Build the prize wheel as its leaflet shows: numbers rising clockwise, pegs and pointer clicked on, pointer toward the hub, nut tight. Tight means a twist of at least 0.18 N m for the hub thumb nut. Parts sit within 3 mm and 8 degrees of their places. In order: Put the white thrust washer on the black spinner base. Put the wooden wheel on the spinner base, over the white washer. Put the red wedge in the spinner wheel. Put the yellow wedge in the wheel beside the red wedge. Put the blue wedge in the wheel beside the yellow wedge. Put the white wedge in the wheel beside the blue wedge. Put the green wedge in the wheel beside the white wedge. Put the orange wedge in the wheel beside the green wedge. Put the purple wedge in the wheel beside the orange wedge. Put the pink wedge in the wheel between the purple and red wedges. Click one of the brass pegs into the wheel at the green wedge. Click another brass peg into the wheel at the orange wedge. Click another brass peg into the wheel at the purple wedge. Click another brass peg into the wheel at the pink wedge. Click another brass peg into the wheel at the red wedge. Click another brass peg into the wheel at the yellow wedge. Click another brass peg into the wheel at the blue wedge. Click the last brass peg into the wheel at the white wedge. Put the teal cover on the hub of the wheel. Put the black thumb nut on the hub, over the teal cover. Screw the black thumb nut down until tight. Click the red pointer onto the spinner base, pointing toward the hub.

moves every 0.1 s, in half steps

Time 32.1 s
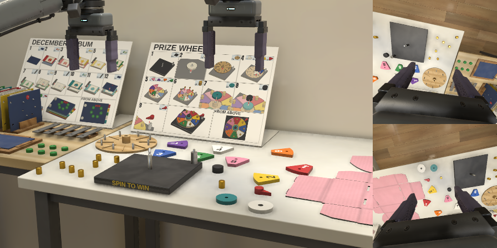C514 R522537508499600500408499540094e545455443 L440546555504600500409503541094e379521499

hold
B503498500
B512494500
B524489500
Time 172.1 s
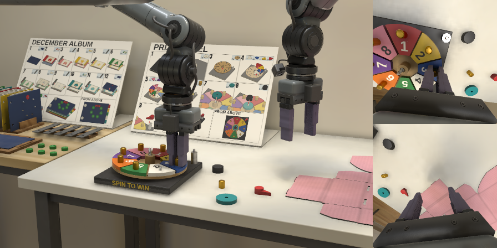C514 R560580535501600501582499558066e593466484 L495597534496600501591504458013e443495576

L496498497
L496486497499502498500
L499486498
L500494500
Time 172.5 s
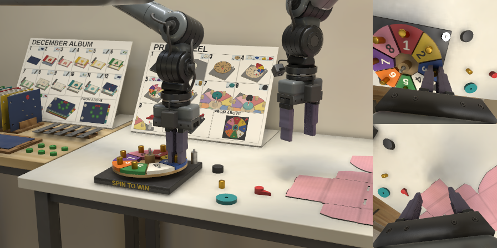C514 R560580535501600501582499558066e593466484 L495595533497600500590503457013e443494577

hold
hold
L500500500501500502516
hold
hold
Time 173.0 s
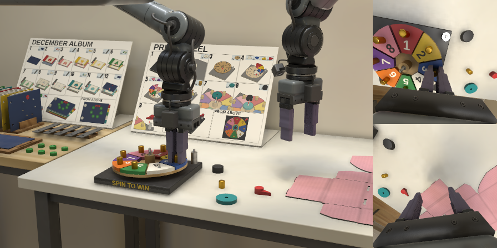C514 R560580535501600501582499558066e593466484 L495595533496600500590504457013e443494577

hold
hold
hold
R492506498500498500500 L500484500
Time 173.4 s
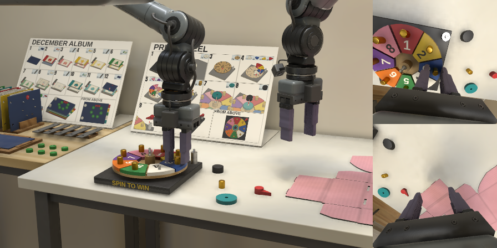C514 R560580535501600501582499558066e593466484 L495595533496600500590504457029e443494577

R475516493500494500500e500524500 L500454500
R447522484500488500463e498534505 L491452508
R415528472500482500500e494544517 L475478521
R386524465500474500500 L448496543
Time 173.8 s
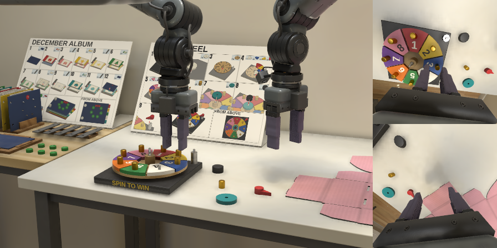C514 R549585531501600501576499565066e592473486 L492588535496600501590504457029e441489580

R369516459500468500500 L420498570
R374524463500468500500 L401496590e385470557
R393548468498474501500 L393496595e373466551
R420554476499482503500 L392496593e366468539
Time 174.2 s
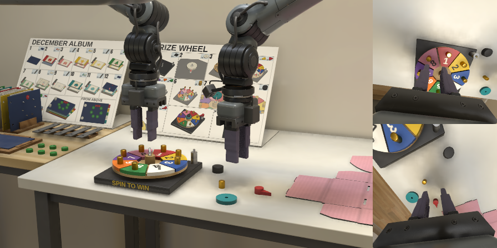C514 R522592523501600501559499580029e583483503 L472587553496600501590504457029e417484592

R454540484501490502500 L392494593e359468526
R482522492500496500500 L392490593e358462513
L392488593e362462499
L393486592e369464487
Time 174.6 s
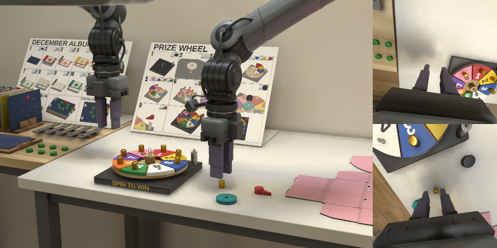C514 R515598520501600501556499583029e579489507 L447585574496600501590504457029e386476595

R500500500 L396488588e382466477
L413488574
L441490554
L468494529500500500500
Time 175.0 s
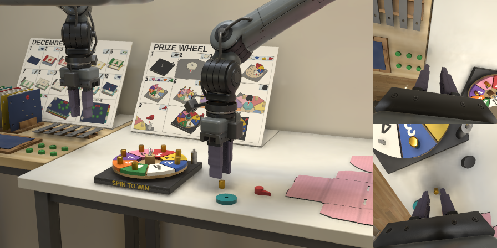C514 R515598520500600501556499583029e579489507 L429582590496600500590503457029e365470590

L488498511
hold
hold
hold
hold
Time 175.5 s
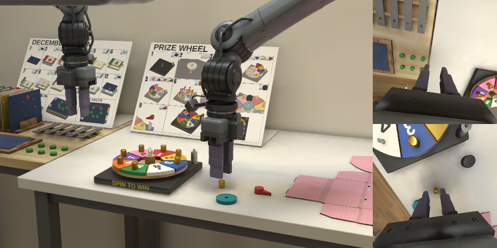C514 R515598520500600501556499583029e579489507 L427582592496600500590503457029e363470589

R503522501
R506542503
R503534501
R500514500
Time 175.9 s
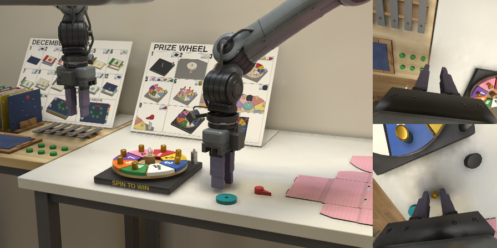C514 R516604521501600500556499583029e578492506 L427582592496600500590503457029e363470589

L501500502
hold
R500500500500500500471
hold
hold
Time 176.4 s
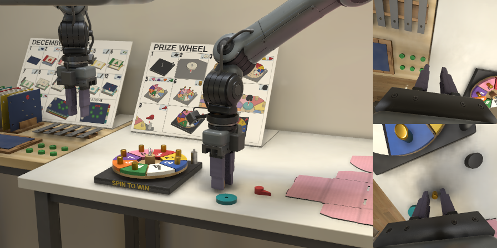C514 R516604520501600501556499583022e578493506 L427582592496600500590503457029e364470589

hold
hold
hold
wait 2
R479468500500484500500
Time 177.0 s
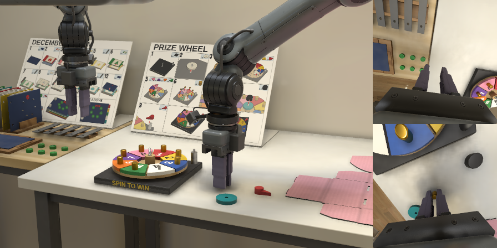C514 R516603520501600500554499584013e578493506 L427582592496600500590503457029e364470589

R451436502500464500500
R414424510500436500500
R385430512500412500500
R379456513500406500500
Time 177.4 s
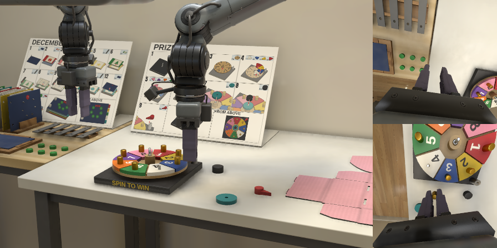C514 R495588522500600501503499600013e567487523 L427582592496600500590504457029e364470589

R392486508499414498500e386498587
R427500504500442500500e417500553
R461504504500470500500e458504524
R487512501500488500500e485510506
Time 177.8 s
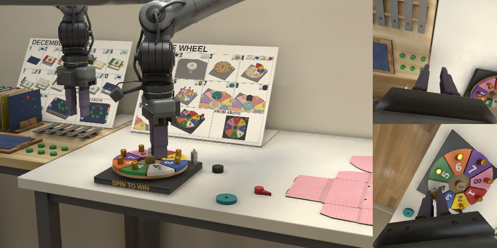C514 R481588522500600501465499594013e548488536 L427582592496600500590503457029e364470589

R497520499
R500516500
hold
hold
R502504499
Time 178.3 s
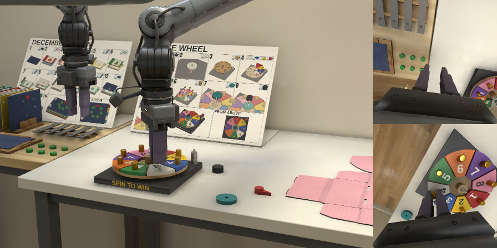C514 R481591522500600501465499594013e548490535 L427582592496600500590503457029e364470589

R502510499
R500516500
R500518500
R500512500
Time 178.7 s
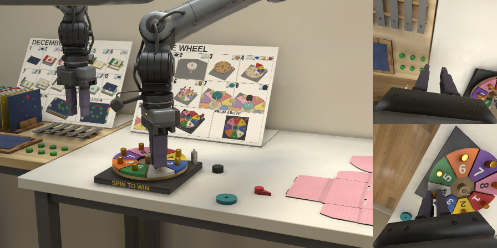C514 R481593522500600501465499594013e547491535 L427582592496600500590503457029e364470589

hold
hold
R500496500
R500488500
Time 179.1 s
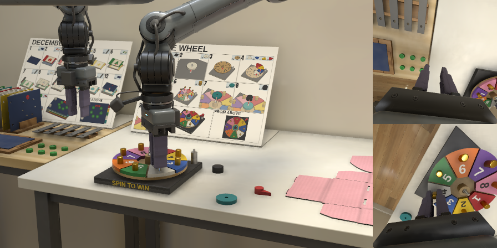C514 R481593522500600501465499594013e548491535 L427582592496600500590503457029e364470589

R502490499
R503498498
R502508499
R502518499
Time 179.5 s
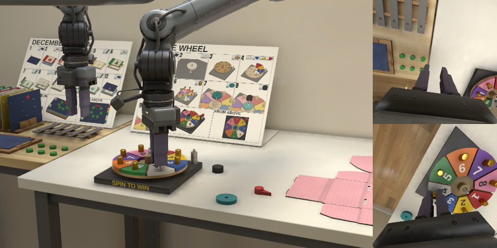C514 R482592522500600501465499594013e548491535 L427582592496600500590503457029e364470589

hold
hold
R499502498
hold
R499504498
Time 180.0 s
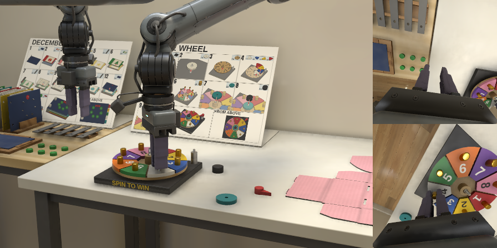C514 R482594522500600501465499594013e548492534 L427582592496600501590503457029e364470589

R500510500
R500516500
R500520500
R500520500
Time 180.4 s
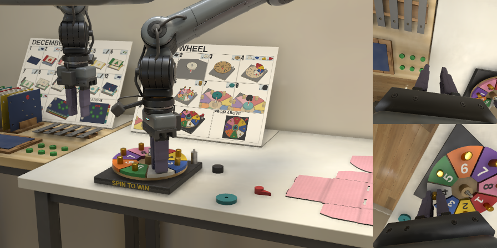C514 R482596522500600501465499594014e548493534 L427582592496600500590503457029e364470589

R500516500
hold
R499502498
R499492498
